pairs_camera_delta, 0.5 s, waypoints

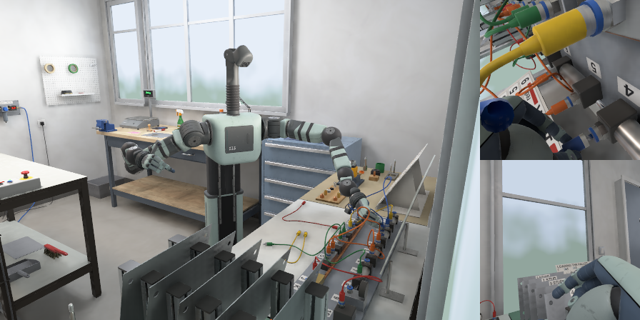R -239 31 1145, 88 45 -14, -4 -22 -97, 17, tips 12 19 105, 13 60 105, 5 37 62, -8 34 55. L 515 243 1215, 76 56 -33, 51 -20 83, 2, tips 12 -28 104, 13 -49 106, 5 -37 52, -8 -36 46. Base. Camera 632, -1 -97 -25

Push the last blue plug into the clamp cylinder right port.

R: position x=+0 y=+0 z=+0 grip=-1 thumb thumb_x=+0 thumb_y=+0 thumb_z=+0 index index_x=-1 index_y=+0 index_z=+0 middle middle_x=+0 middle_y=+0 middle_z=+0 ring ring_x=+0 ring_y=+0 ring_z=+0 | L: position x=+2 y=+7 z=+3 rotation rx=-1.9 ry=-0.2 rz=+0.9 grip=-2 thumb thumb_x=+4 thumb_y=-30 thumb_z=-14 index index_x=+6 index_y=+31 index_z=-17 middle middle_x=+0 middle_y=+0 middle_z=+0 ring ring_x=+0 ring_y=+0 ring_z=+0
